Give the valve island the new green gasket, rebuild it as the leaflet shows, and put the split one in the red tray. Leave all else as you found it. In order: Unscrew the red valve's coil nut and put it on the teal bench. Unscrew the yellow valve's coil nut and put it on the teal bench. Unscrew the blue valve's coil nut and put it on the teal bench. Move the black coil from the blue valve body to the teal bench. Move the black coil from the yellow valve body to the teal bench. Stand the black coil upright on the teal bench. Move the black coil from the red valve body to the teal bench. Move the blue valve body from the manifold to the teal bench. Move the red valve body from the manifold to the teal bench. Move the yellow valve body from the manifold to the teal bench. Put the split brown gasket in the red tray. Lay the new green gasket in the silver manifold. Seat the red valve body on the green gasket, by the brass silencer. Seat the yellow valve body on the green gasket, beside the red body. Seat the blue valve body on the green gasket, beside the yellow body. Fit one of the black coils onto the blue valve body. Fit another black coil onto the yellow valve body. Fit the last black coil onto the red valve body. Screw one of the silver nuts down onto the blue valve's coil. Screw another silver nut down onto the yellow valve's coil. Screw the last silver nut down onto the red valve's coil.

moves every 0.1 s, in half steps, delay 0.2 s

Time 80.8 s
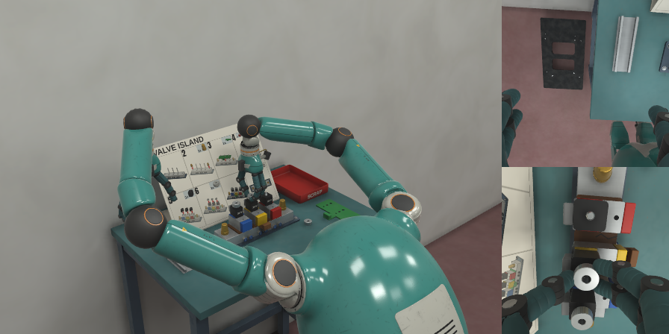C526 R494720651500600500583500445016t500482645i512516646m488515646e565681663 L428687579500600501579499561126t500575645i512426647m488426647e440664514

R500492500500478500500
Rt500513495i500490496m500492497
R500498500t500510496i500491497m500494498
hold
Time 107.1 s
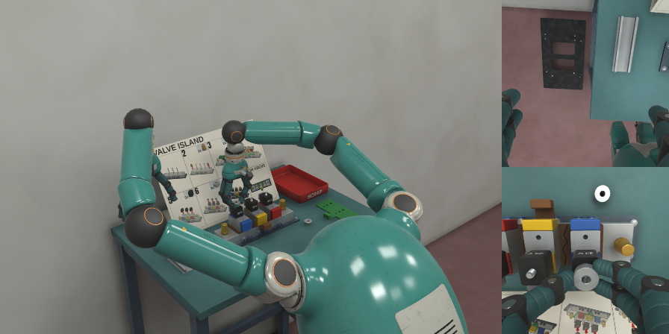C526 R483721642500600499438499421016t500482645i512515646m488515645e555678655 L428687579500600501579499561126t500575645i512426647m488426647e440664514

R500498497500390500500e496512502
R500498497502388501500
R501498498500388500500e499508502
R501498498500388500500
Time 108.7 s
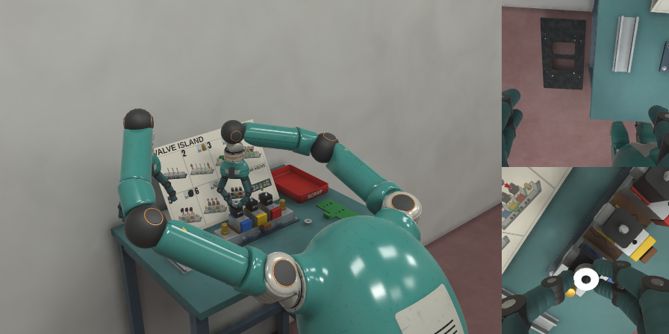C526 R483721642500600500597500477017t500481645i512515646m488515646e552683656 L428687579500600501579499561126t500575645i512426647m488426647e440664514

R502500501500606500500
R502500501500610500500e508486499
R500502500498610499500i500503500m500502500
R500500500498612499500m500502500
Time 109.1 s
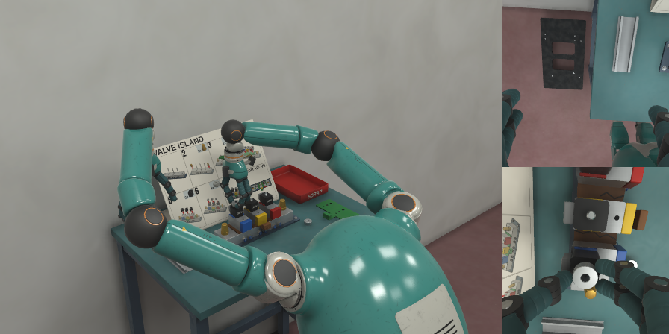C526 R483721642500600500555500417024t500478645i512519646m488518646e554681656 L428687579500600501579499561126t500575645i512426647m488426647e440664514

R500500500500612500500m500502500e507486498
R500500500500612500500m500502500
R500500500500610500500e504484495
R500502500498610499500i500501500
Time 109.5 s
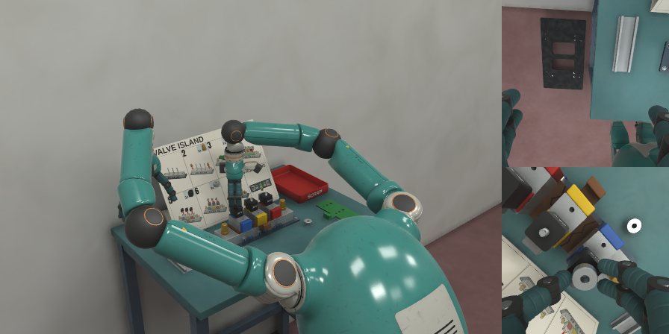C526 R483721642499600500476500403026t500478645i512521646m488520646e554678655 L428687579500600501579499561126t500575645i512426647m488426647e440664514

R500500500498612499500e502484494
R500500500500612500500
R500500500500610500500
R500500500498612499500t500499500e504482493
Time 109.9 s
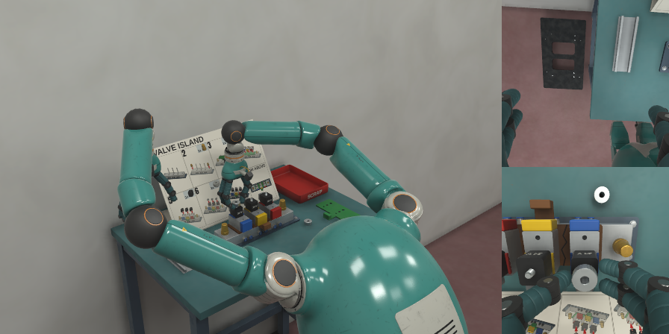C526 R483721642500600500412500453027t500478645i512522646m488521646e555675654 L428687579500600501579499561126t500575645i512426647m488426647e440664514

R500500500498612499500
R500500500500612500500
R502500501501610498500e505482491
R502500501501610498500
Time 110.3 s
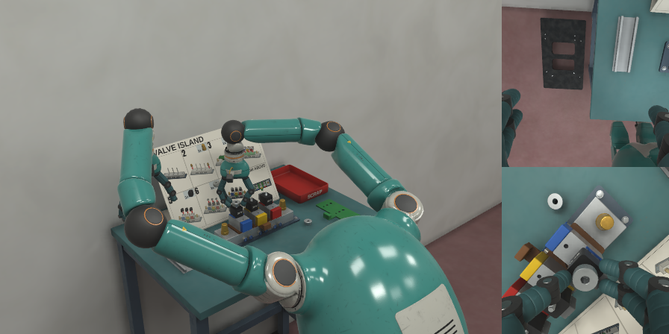C526 R483721642500600500403500524028t500477645i512522646m488521646e556672653 L428687579500600501579499561126t500575645i512426647m488426647e440664514

R501500498500612500500
R501502498500612500500e503480490
R500500500500610500500
R498500499500610500500e502480486
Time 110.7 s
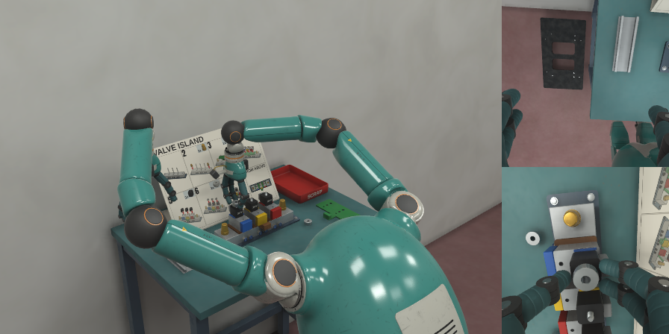C526 R483721642500600500462500592028t500477645i512522646m488521646e557668651 L428687579500600501579499561126t500575645i512426647m488426647e440664514

R500500500500612500500
R500500500500612500500e502480486
R500500500500602500500
R500500500500564500500
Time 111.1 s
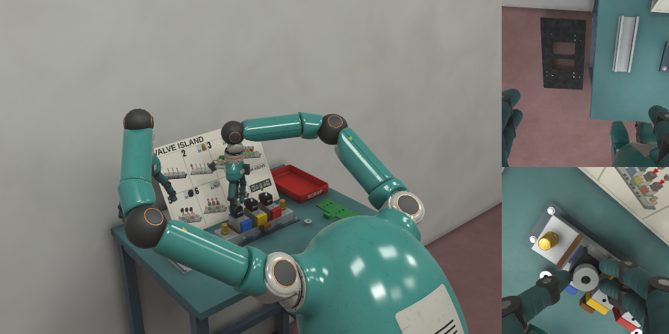C526 R483721642500600500533500594028t500477645i512522646m488521646e557665648 L428687579500600501579499561126t500575645i512426647m488426647e440664514

R500500500500524500500
hold
hold
R500500500500498500500t500504500i500497500m500497500
